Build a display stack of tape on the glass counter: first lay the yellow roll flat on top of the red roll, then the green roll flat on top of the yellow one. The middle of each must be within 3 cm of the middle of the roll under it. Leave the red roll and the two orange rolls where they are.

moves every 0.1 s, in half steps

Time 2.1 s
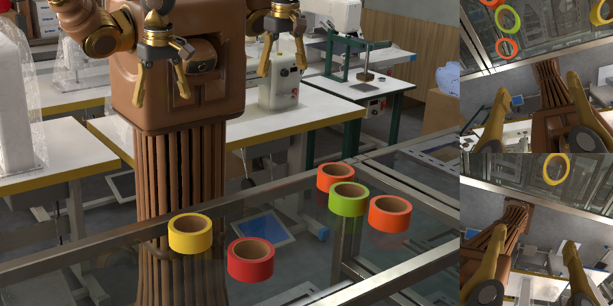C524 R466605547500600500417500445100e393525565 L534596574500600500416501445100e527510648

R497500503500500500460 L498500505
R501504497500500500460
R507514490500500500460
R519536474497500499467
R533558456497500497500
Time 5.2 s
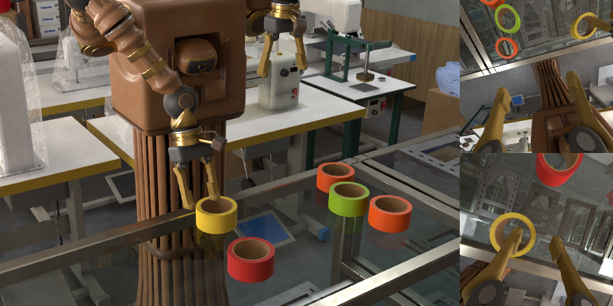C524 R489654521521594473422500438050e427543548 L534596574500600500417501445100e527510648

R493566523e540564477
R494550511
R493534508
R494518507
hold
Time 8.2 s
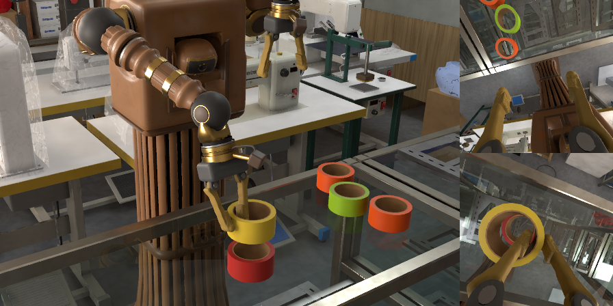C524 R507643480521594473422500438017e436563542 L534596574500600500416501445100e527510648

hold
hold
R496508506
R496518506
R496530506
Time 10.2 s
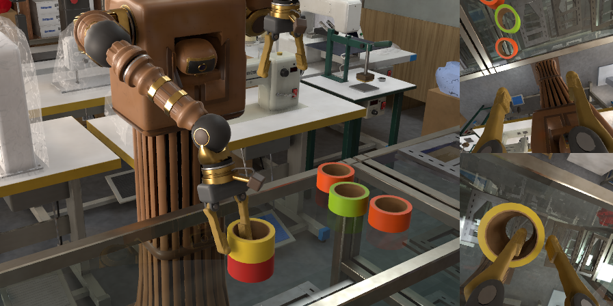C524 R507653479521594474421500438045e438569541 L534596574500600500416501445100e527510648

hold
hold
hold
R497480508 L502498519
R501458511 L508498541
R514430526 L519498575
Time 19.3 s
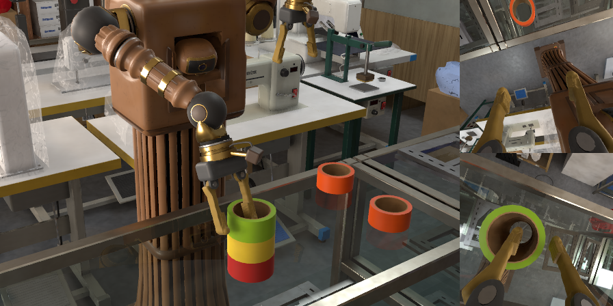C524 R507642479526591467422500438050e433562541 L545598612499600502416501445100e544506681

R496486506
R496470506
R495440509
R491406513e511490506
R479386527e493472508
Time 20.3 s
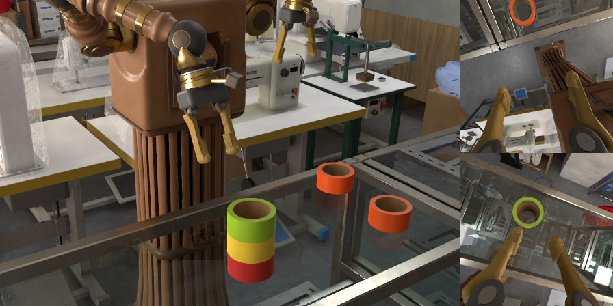C524 R499612492527590466422500438050e416541548 L545598612499600503416501445100e544506681

R469476543
R482490524
hold
hold
hold
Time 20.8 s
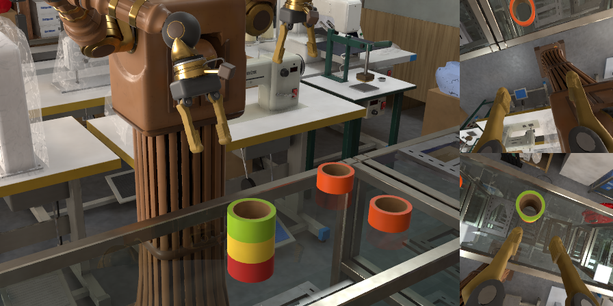C524 R495610498526591467422500438050e411538550 L545598612499600503416501445100e544506681

hold
hold
hold
hold
hold
hold
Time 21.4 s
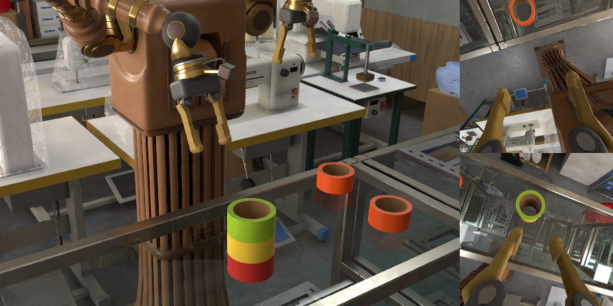C524 R495610498526591467422500438050e411538550 L545598612499600503416501445100e544506681

hold
hold
hold
hold
hold
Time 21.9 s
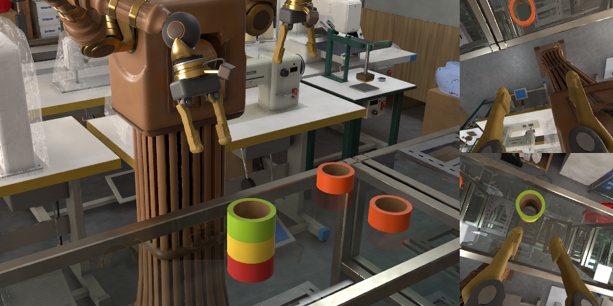C524 R495610498526591467422500438050e411538550 L545598612499600503416501445100e544506681

hold
hold
hold
hold
hold
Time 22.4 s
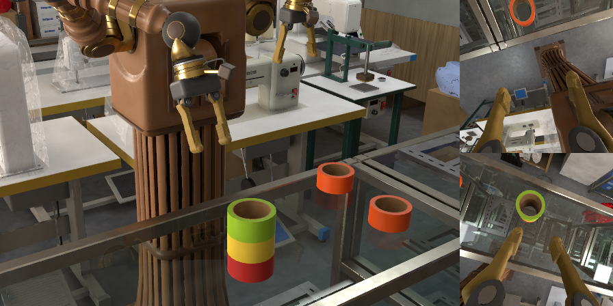C524 R495610498526591467422500438050e411538550 L545598612499600503416501445100e544506681

done
